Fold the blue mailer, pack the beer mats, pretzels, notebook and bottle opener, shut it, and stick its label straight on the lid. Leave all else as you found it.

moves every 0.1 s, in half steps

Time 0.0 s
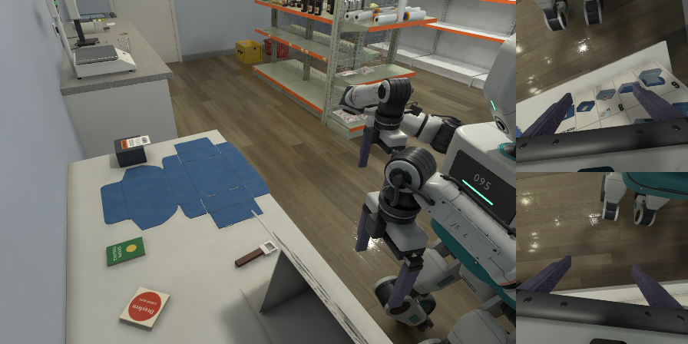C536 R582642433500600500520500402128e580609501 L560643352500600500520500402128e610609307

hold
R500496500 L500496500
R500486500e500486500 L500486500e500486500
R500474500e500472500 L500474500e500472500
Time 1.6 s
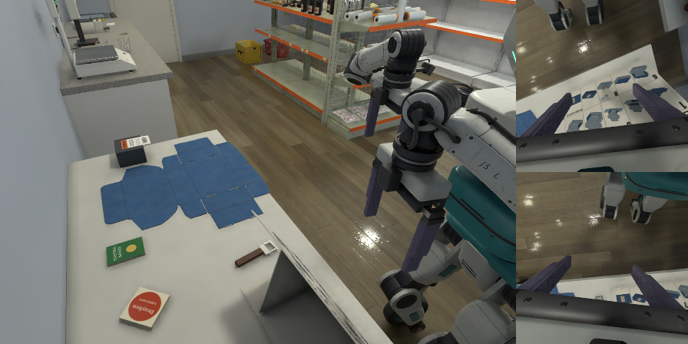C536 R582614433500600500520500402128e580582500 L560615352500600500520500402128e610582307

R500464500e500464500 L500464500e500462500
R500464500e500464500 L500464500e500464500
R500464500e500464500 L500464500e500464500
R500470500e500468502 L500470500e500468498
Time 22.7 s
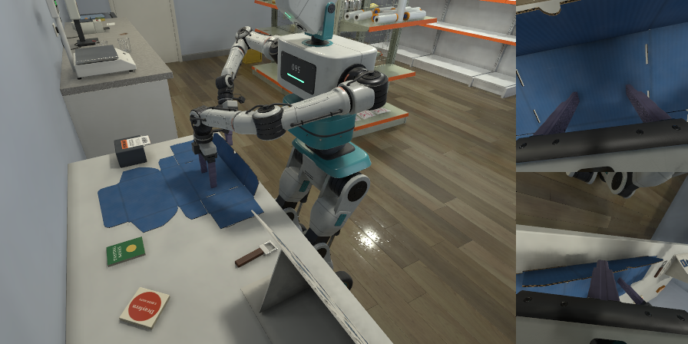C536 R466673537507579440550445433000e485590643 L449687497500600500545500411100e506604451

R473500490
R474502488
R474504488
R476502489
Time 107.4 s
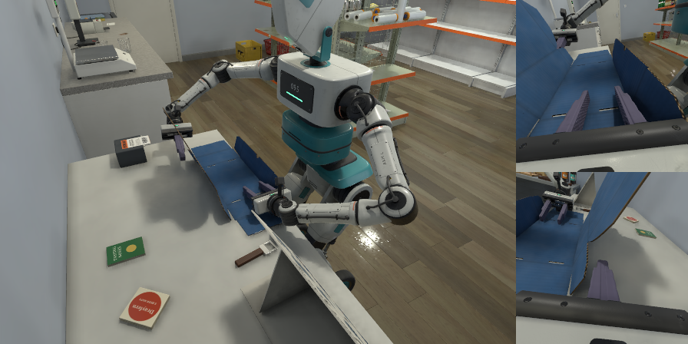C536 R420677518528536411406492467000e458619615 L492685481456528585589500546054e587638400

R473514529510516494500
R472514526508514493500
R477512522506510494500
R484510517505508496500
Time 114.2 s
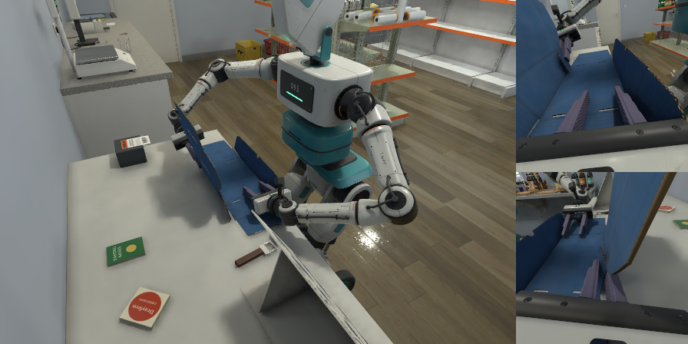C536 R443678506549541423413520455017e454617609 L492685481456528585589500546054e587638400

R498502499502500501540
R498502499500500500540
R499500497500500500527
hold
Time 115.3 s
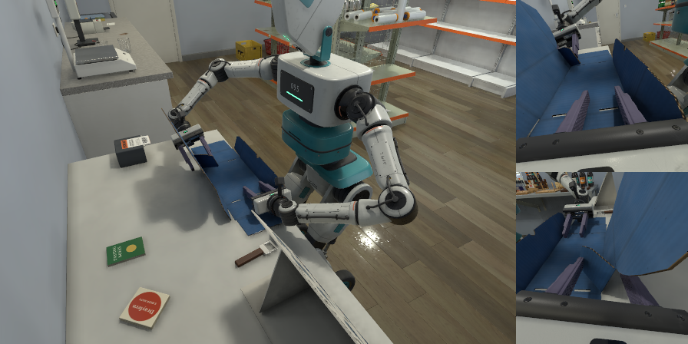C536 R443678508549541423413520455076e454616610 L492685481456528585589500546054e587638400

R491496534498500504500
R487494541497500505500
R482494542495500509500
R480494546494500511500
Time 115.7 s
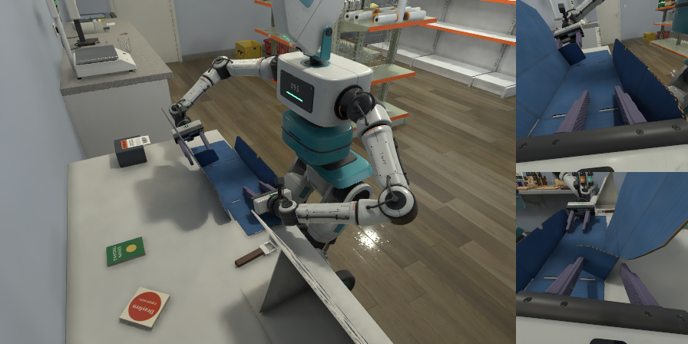C536 R440676517546541422412514455076e458615616 L492685481456528585589500546054e587638400

R479494548495500509500
R480498546495500509500
R483502543496498507500
R490504544497498505500
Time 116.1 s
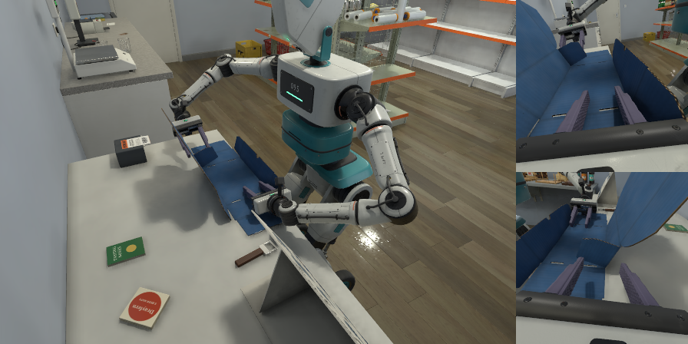C536 R436675527543542420411506455076e461615622 L492685481456528585589500546054e587638400

R498504546497500505500
R505502550
R513500552498500504500
R519500549498500504500
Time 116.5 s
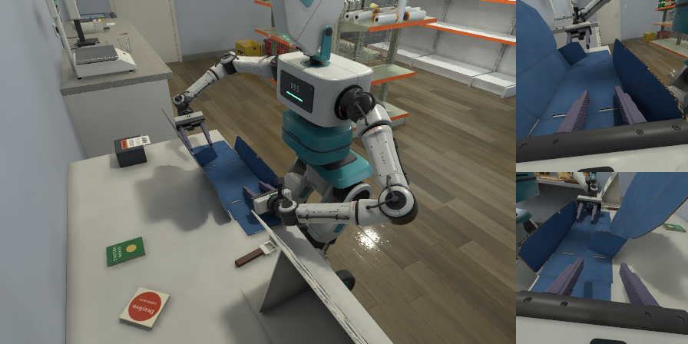C536 R438676539542542419411502455076e466613628 L492685481456528585589500546054e587638400

R524500545498500504500
R527500538
R531500530499498502500
R536502526
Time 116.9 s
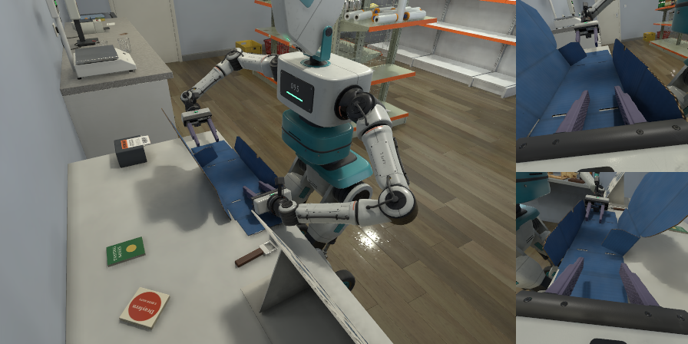C536 R444675547541542419411499455076e473611635 L492685481456528585589500546054e587638400

R537504529
R538506532
R538504530
R541502529
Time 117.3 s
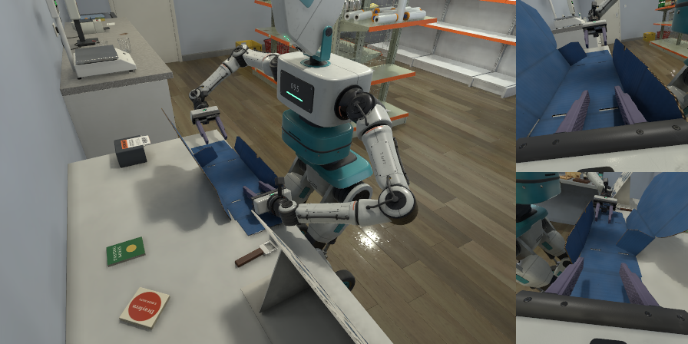C536 R453676554541542419411499455076e481608641 L492685481456528585589500546054e587638400

R545504526
R546504525
R544500524
R546500525e539490521
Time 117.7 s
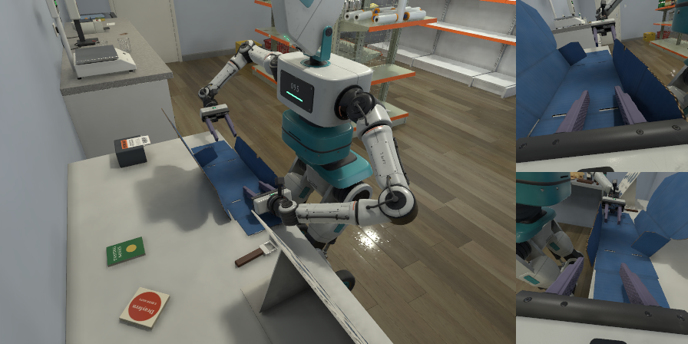C536 R463676560541542419411499455076e489605646 L492685481456528585589500546054e587638400

R548502524e541490520
R549502522e542488518
R549502522
R549502519
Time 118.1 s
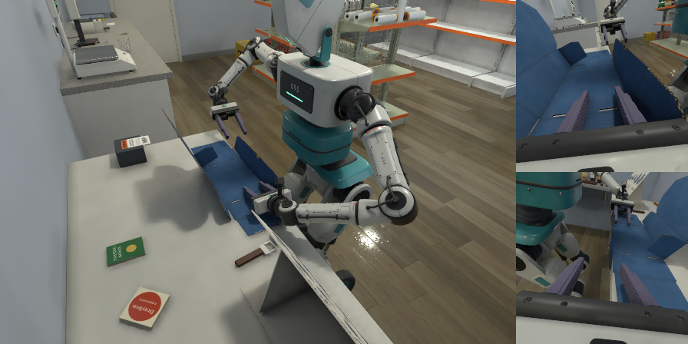C536 R475676565541542419411499455076e498602650 L492685481456528585589500546054e587638400

R546504516
R535506507
R523506494
R518508480
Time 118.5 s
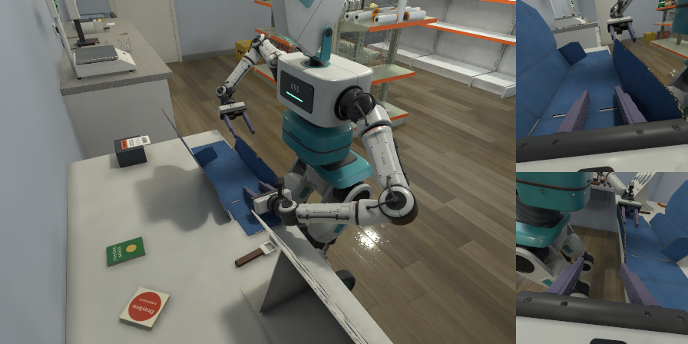C536 R483677567541542419411499455076e504600651 L492685481456528585589500546054e587638400

R517512468
R517514464
R514514469
R509510480
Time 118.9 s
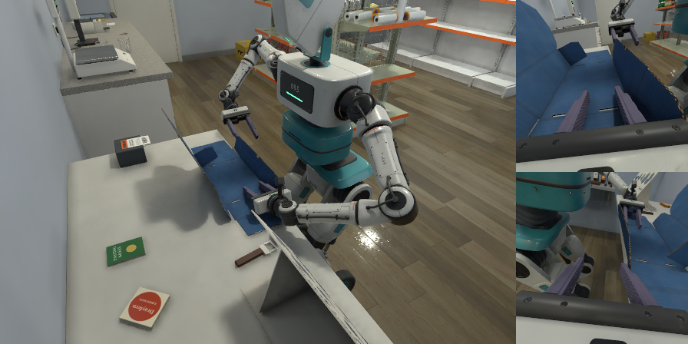C536 R487680560541542419411499454076e501601650 L492685481456528585589500546054e587638400

hold
R499500497
hold
hold
hold
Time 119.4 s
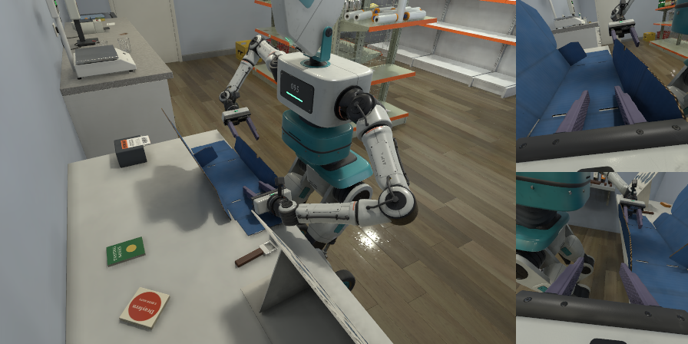C536 R487680559541542419411499454076e500601650 L492685481456528585589500546054e587638400

R494500499
R488498496
R483496493499500502500
R478494490
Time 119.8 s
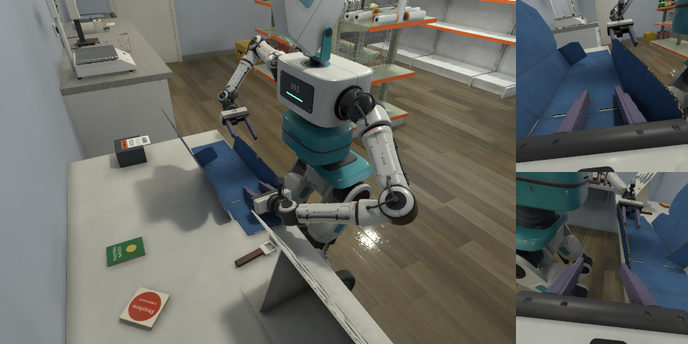C536 R485680558541542419411498454076e499601650 L492685481456528585589500546054e587638400

R476494489499500502500
R477494488499500502500
R475496487498502504500
R474498486498502504500
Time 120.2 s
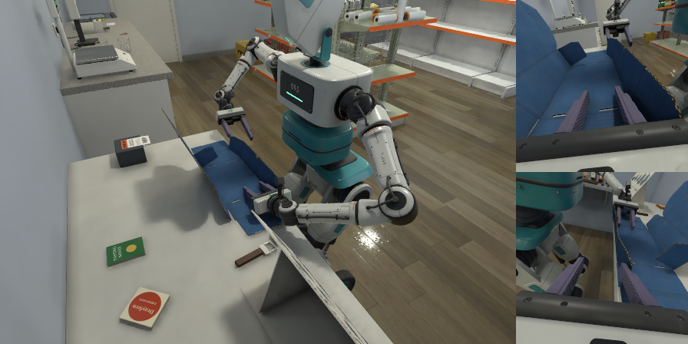C536 R480678556540542418411496455076e497602649 L492685481456528585589500546054e587638400

R475500482497500505500
R477500479496500507500
R481500476496500507500
R484500475497502505500
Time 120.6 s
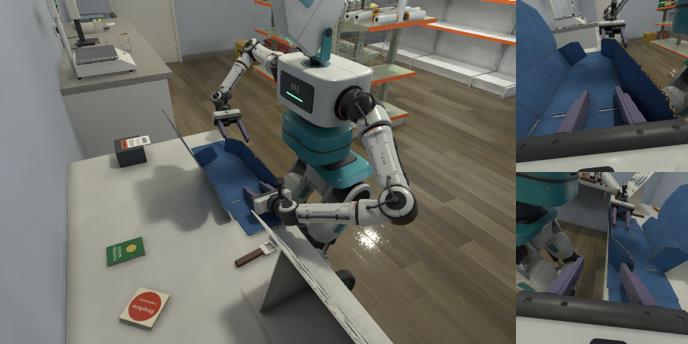C536 R476678551538541417412490454076e493604648 L492685481456528585589500546054e587638400

R486500472497502505500
R488498471496500507500
R493500471496500507500
R498500470497500505500
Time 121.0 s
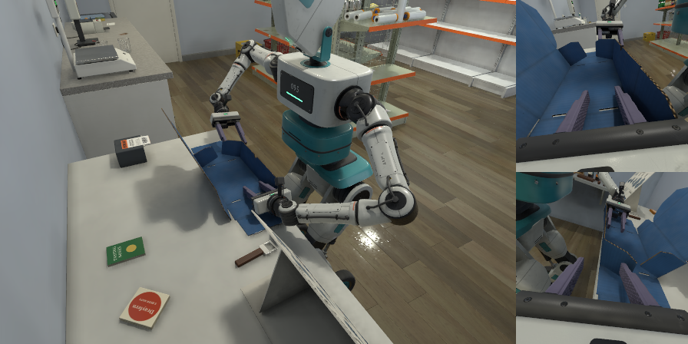C536 R474678545536541416412485455076e490605646 L492685481456528585589500546054e587638400

R500500470497500505500
R504500472497500505500
R506500472
R508500473
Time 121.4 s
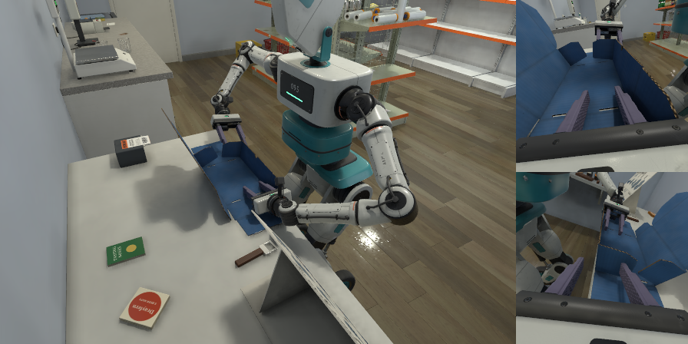C536 R475678539534541415412482456076e488606645 L492685481456528585589500546054e587638400

R510500473
R511500472
R512500473
R512502474
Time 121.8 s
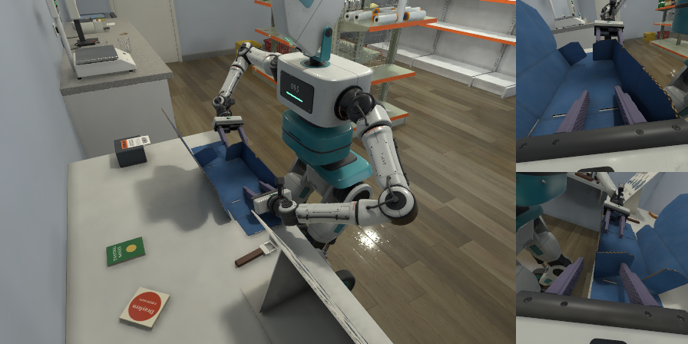C536 R477678533534541415412482456076e485607644 L492685481456528585589500546054e587638400

R513504475
R515504476
R516502479
R517500482
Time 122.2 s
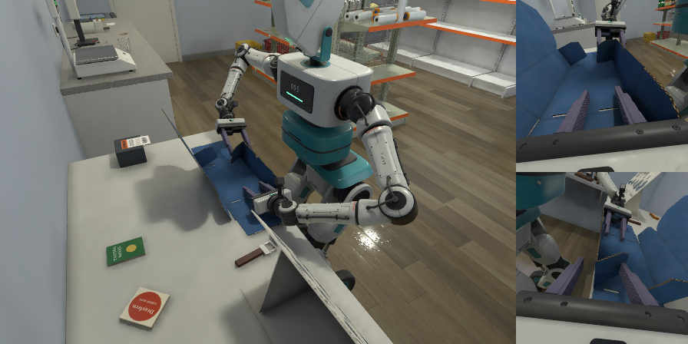C536 R481678528534541415412482456076e483609642 L492685481456528585589500546054e587638400

R512500486
R509500491
R505502496
hold
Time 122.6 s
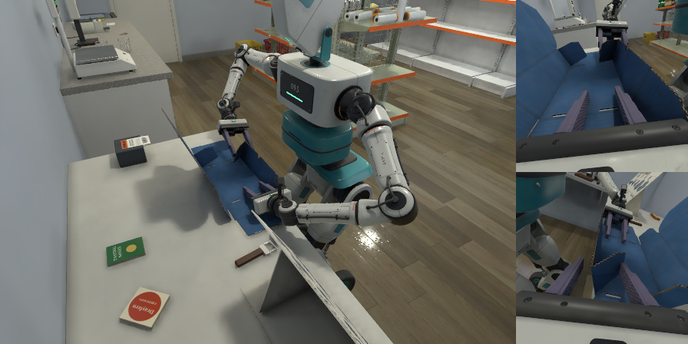C536 R483678527534541415412482456076e482609642 L492685481456528585589500546054e587638400

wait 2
R498500499500500500460
R498500499500500500460
R498500499500500500460
hold
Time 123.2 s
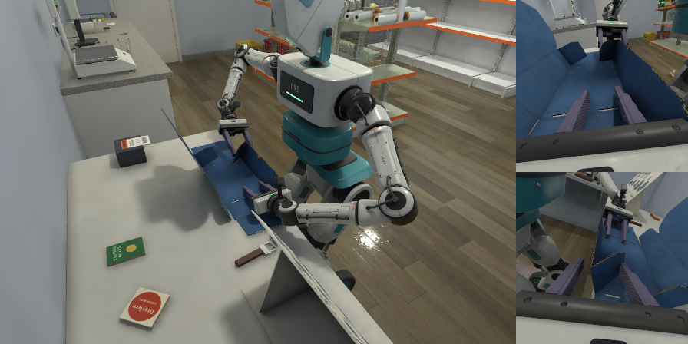C536 R483678527534541415412481456075e483609642 L492685481456528585589500546054e587638400

R499502497500500500460
R499502497501500498461
R498502499
hold
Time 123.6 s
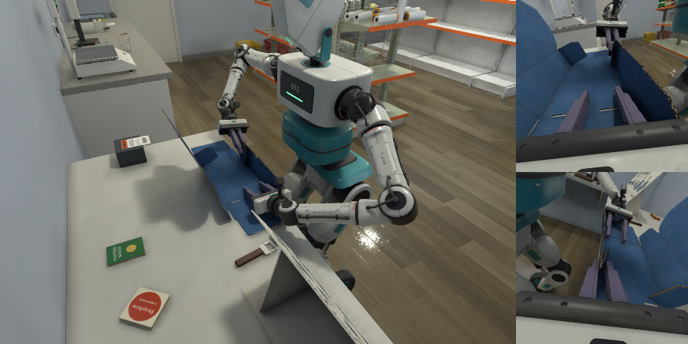C536 R483678526534541415412482456014e482609642 L492685481456528585589500546054e587638400

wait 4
R498502499500500500540
R498500499500500500540
R498500499502500501540
R498500499502500501540
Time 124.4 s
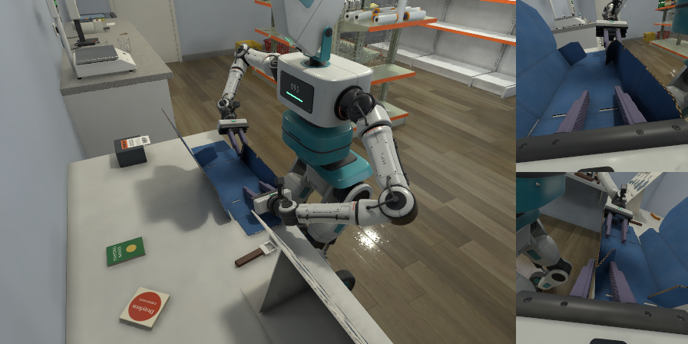C536 R483678526534541416412482456042e482609642 L492685481456528585589500546054e587638400

R500502500500500500540
R498502499500500500523
R498502499
hold
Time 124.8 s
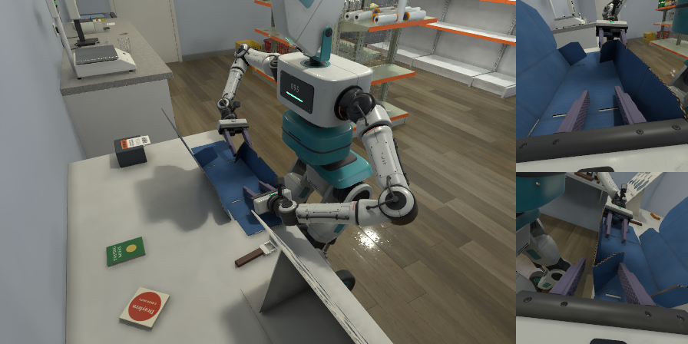C536 R483678526534541416412482456076e483609642 L492685481456528585589500546054e587638400

hold
hold
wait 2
R496500503
R491498509
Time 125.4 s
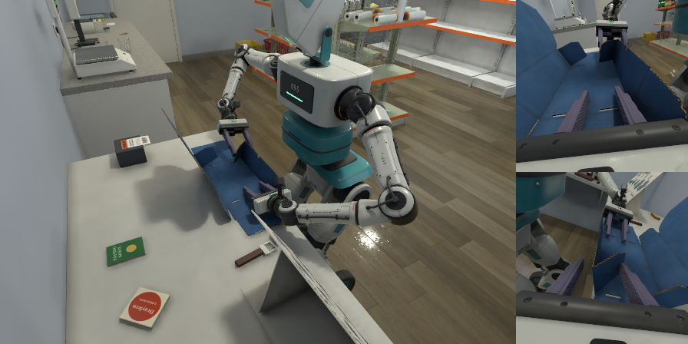C536 R483678527534541416412482456076e483609642 L492685481456528585589500546054e587638400

R483498516501500498500
R475498521
R471498528502500496500
R473496533501500494500
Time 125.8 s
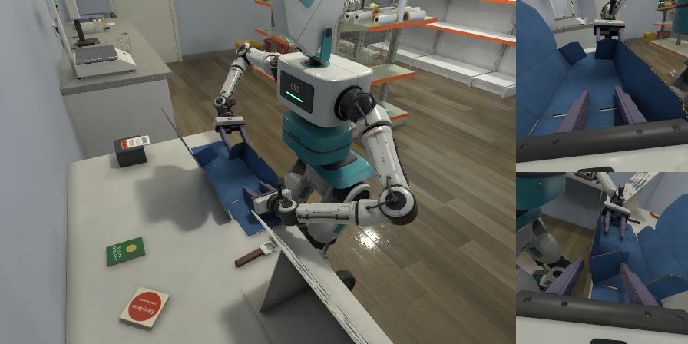C536 R478677532535542416412483455076e485608643 L492685481456528585589500546054e587638400

R474496536502500492500
R476498537505500491500
R476500537507500492500
R474500536506500494500
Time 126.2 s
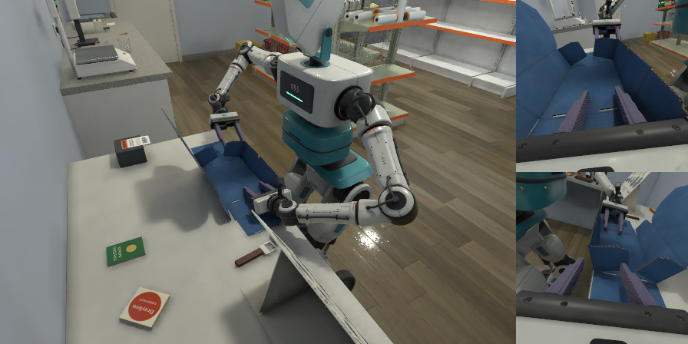C536 R473676540537542417411490455076e487606645 L492685481456528585589500546054e587638400

R470500534507500495500
R466502529511500497500
R464502524514500499500
R465500520514500499500
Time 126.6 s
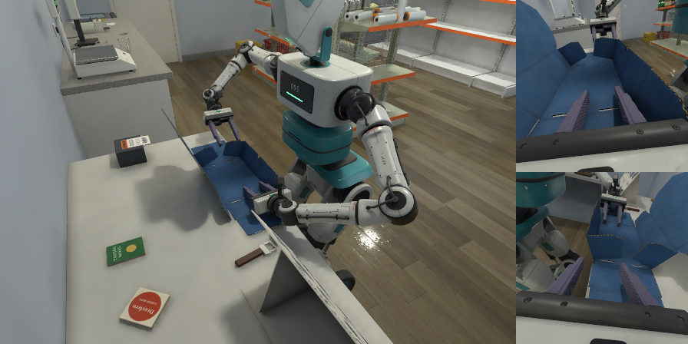C536 R466676547538547420411496455076e487606645 L492685481456528585589500546054e587638400

R466500516512500499500
R472500510509500500500
R482500504
R491502500503500499500
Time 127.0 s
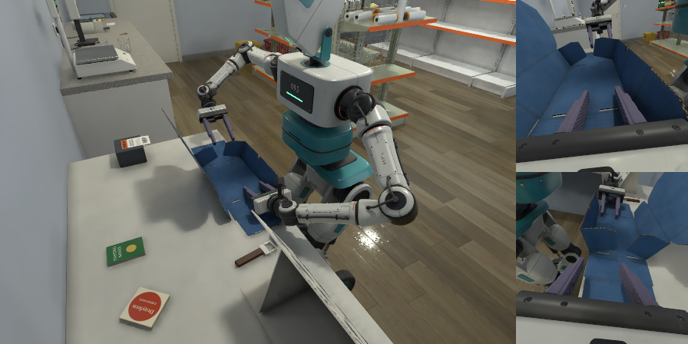C536 R460676550538552424411499455076e486606644 L492685481456528585589500546054e587638400

hold
R498500499
hold
R496502503502500501460
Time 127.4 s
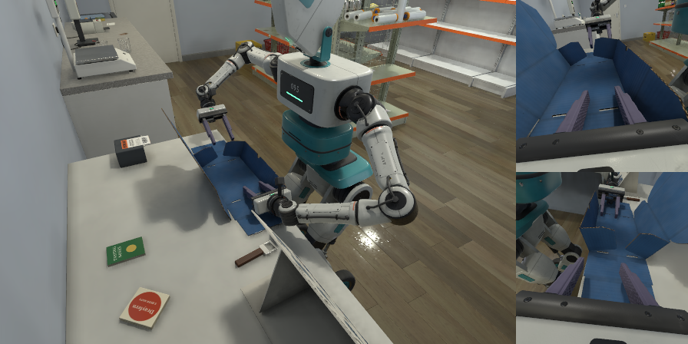C536 R460676550538553424411499455076e485606644 L492685481456528585589500546054e587638400

R489502508507500504460
R483502516512500507460
R478504520518500509500
R474506522524500511460
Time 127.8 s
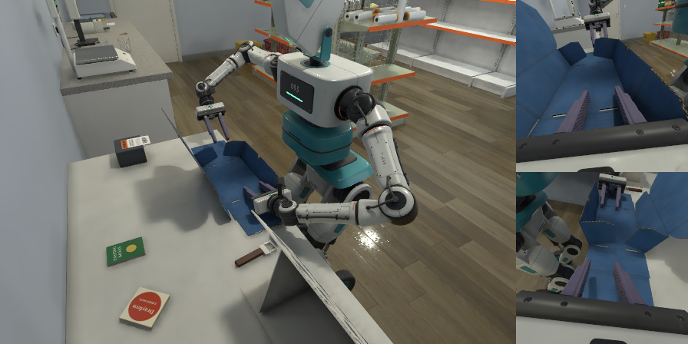C536 R457676553535561429411499454037e486606644 L492685481456528585589500546054e587638400

R473506524526500512463
R472506523525500513500
R473508524525500513500
R474508522526500512500
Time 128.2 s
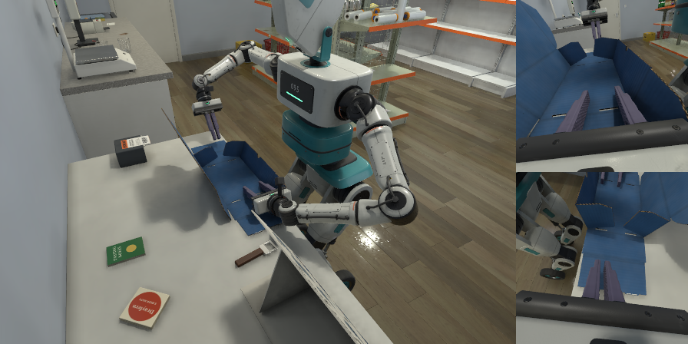C536 R451678559529577442411499454000e486605644 L492685481456528585589500546054e587638400

R474508518526500512500
R475508516526500514500
R477508517526500514500
R479508514525500513500
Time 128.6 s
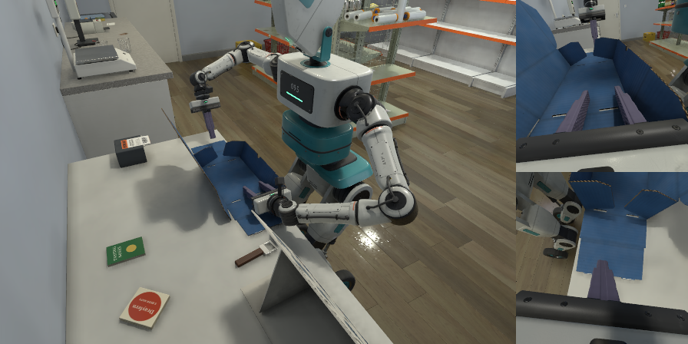C536 R446679563520589459411499454000e484606643 L492685481456528585589500546054e587638400

R479510509526500512500
R479512509526502512500
R480512507525500513500
R480512507526500514500
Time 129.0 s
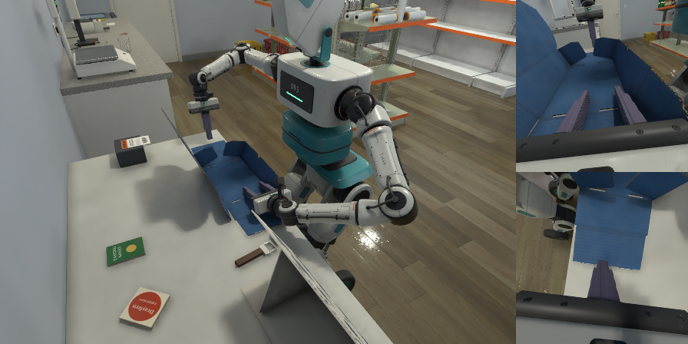C536 R441681566511597477411499454000e479607640 L492685481456528585589500546054e587638400

R483512507527500512500
R486512506525500513500
R486510504523500512500
R489508503520500509500
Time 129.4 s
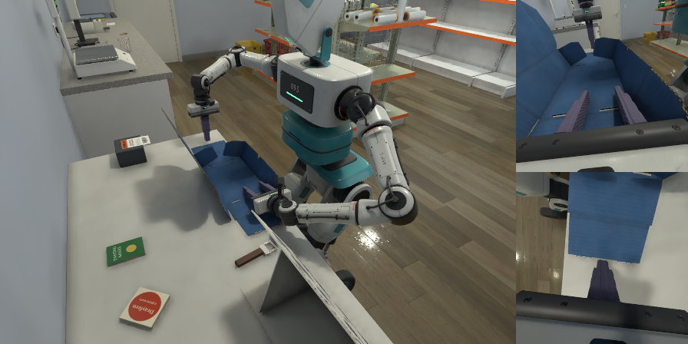C536 R438683567501600496411499454000e473609635 L492685481456528585589500546054e587638400

R490508501515500506500
R495506502509500505500
hold
hold
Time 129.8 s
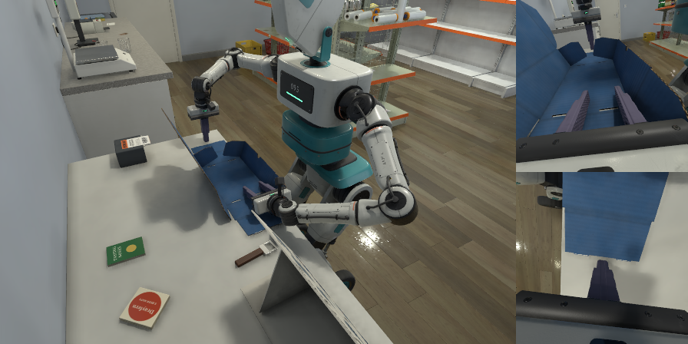C536 R437684568497600503411499454000e470610633 L492685481456528585589500546054e587638400

hold
R498504499
R499508497
R499512497
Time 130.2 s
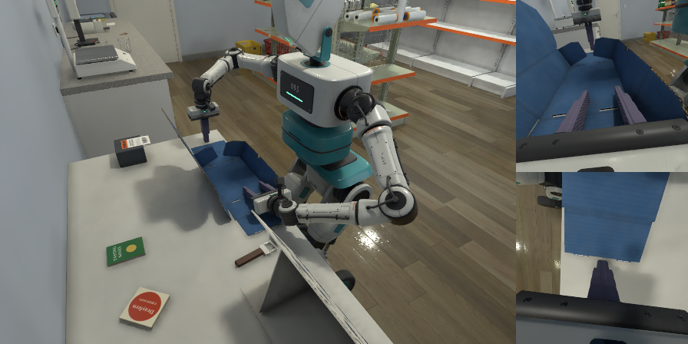C536 R437685567497600503411499454000e470610633 L492685481456528585589500546054e587638400

R499514497
R500514500
R500514500
R498510499
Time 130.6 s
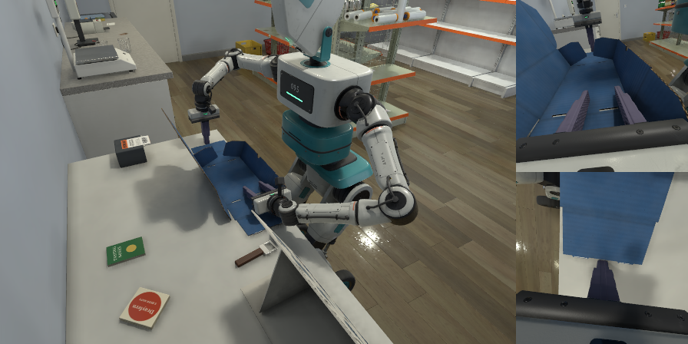C536 R437688568497600503411499454000e470611633 L492685481456528585589500546054e587638400

R498508499
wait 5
R499506497
R501506494
R502506492
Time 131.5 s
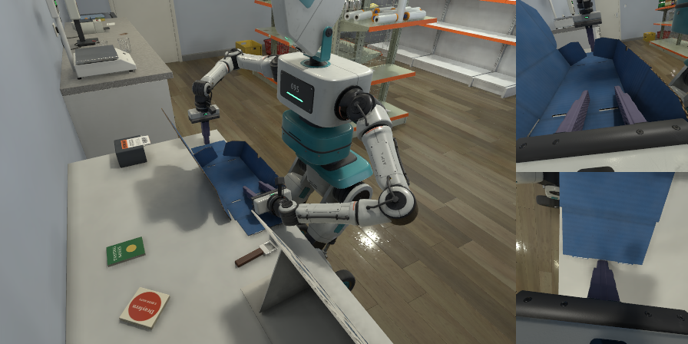C536 R437688568497600504411499455000e470611632 L492685481456528585589500546054e587638400

R504506488
R506504485
R506504485
hold
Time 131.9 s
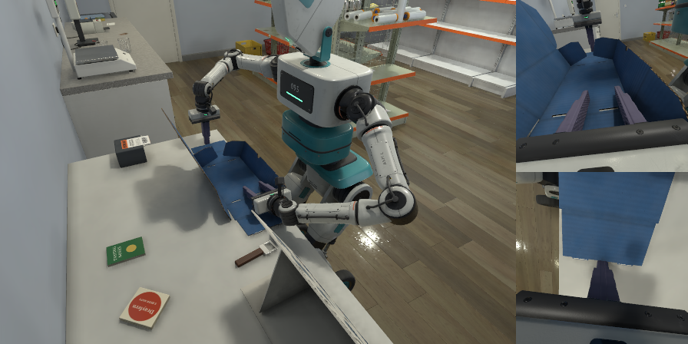C536 R438688567496600505411499455000e469611632 L492685481456528585589500546054e587638400

hold
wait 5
R502502488
R502498488
R502492488
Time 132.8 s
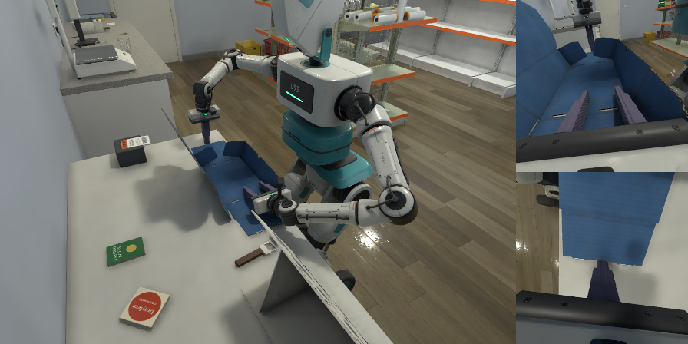C536 R437688567497600505411499455000e469611632 L492685481456528585589500546054e587638400

R502486488
R505482487
R505482487
R506482485
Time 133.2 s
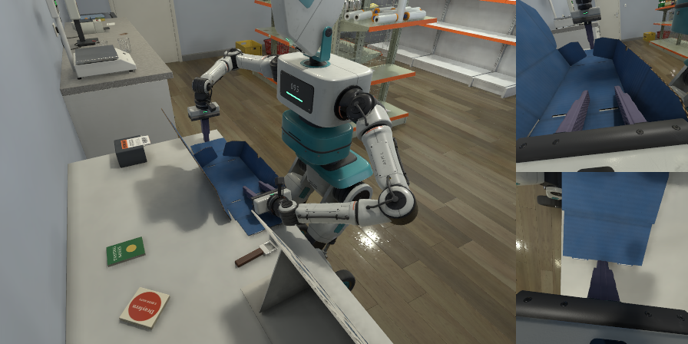C536 R438684566496600505411499455000e469610632 L492685481456528585589500546054e587638400

R506482485495500497500
R508482486
R508482486493498496500
R508484486
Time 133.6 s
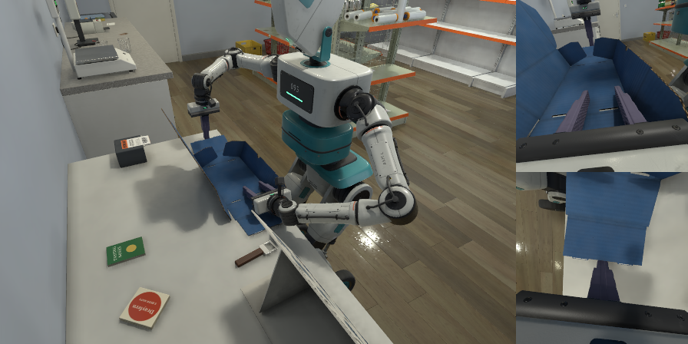C536 R438679565498600502411499455000e470610632 L492685481456528585589500546054e587638400

R509484484494500494500
R509484484494500494500
R509486484493498496500
R509488484491498495500
